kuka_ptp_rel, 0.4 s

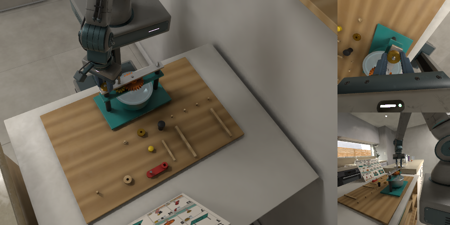R joints 8 18 -23 125 11 39 18, 406 -186 187, 0 0 -100, -84 -54 0, 29. Torso joints 579. Base. Camera 927 -333 954, -38 33 -87, 50 86 11

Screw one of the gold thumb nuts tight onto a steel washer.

PTP_REL {A1 -2.49, A2 0.37, A3 -2.91, A4 0.01, A5 1.61, A6 0.18, A7 12.41}
GRIP(0.4)
